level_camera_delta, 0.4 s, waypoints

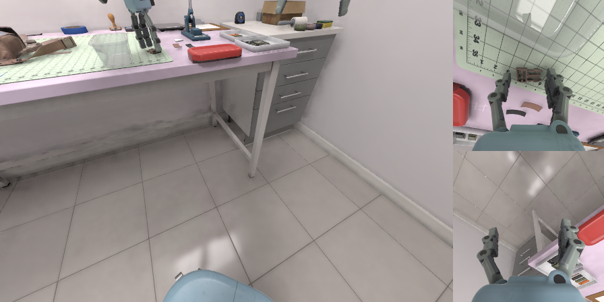R 181 30 447, -2 100 -5, -95 0 33, 104. L -262 125 635, 2 100 5, -76 -2 65, 66. Camera 143, 0 72 70, 100 0 0

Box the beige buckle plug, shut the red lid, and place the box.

R500499500 L501513501500500500497
